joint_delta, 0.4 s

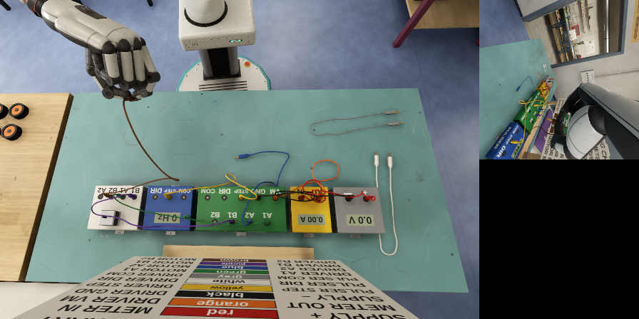R joints 32 6 97 -97 -87 61, 631 -126 328, 64 -1 -77, 10 99 8, 0, tips 25 54 155, 26 78 157, 9 64 89, -14 61 80, -31 59 73. Torso joints 495. Base. Camera 933 100 774, -32 -2 -95, 8 100 -5

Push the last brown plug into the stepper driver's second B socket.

R487474504559524377500t501510495i502491495m500500501r500500500l500500499 B500500500
